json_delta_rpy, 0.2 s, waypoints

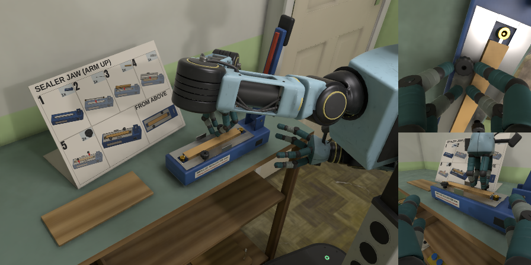R 206 196 93, 56 83 -2, 83 -56 1, 112, tips 19 -66 131, 19 66 131, -19 66 131, -19 -66 131. L 349 324 84, 0 0 -100, -84 -54 0, 24, tips 18 19 131, 19 -22 132, -19 -10 131, -19 9 131. Base. Camera -430 750 757, 71 -33 -62, -39 -92 4

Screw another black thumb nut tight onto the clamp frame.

{"right": {"position": {"x": 0.0, "y": 0.2, "z": -0.1}, "rotation": {"roll": 0.0, "pitch": -0.1, "yaw": 0.0}, "thumb": {"thumb_x": 0.0, "thumb_y": 0.1, "thumb_z": 0.0}, "index": {"index_x": 0.0, "index_y": -0.1, "index_z": 0.0}, "middle": {"middle_x": 0.0, "middle_y": -0.1, "middle_z": 0.0}, "ring": {"ring_x": 0.0, "ring_y": 0.1, "ring_z": 0.1}}, "left": {"position": {"x": -0.1, "y": 0.1, "z": -0.2}, "thumb": {"thumb_x": 0.0, "thumb_y": 0.0, "thumb_z": 0.1}, "index": {"index_x": 0.0, "index_y": 1.0, "index_z": -0.7}, "middle": {"middle_x": 0.0, "middle_y": 3.9, "middle_z": -0.3}, "ring": {"ring_x": 0.0, "ring_y": -2.9, "ring_z": -0.3}}, "base": {"forward": -0.1, "left": 0.0, "turn_left": 0.0}}
